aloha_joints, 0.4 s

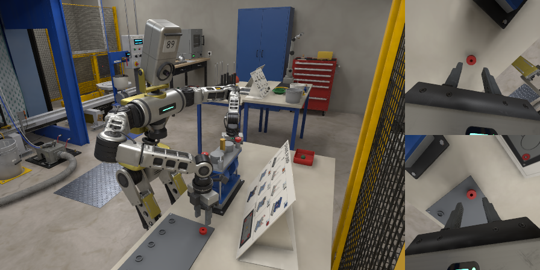R joints 96 49 -111 92 -87 74 -32, 478 -265 81, 0 -1 -100, 96 -28 0, 45. L joints 87 64 -103 128 -101 78 4, 333 235 73, 0 0 -100, -88 -48 0, 45. Torso joints 382. Base. Camera 877 -859 696, -51 77 -39, 83 55 -1
[1.515, 1.121, -1.800, 2.232, -1.760, 1.368, 0.064, 0.41, 1.674, 0.853, -1.935, 1.607, -1.514, 1.288, -0.557, 0.41, 0.382, 0.000, 0.000, 0.000]

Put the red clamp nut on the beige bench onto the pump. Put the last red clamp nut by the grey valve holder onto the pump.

[1.435, 1.103, -1.809, 2.202, -1.844, 1.323, 0.391, 0.41, 1.613, 0.842, -1.942, 1.594, -1.553, 1.229, -0.816, 0.41, 0.383, 0.000, 0.000, 0.000]
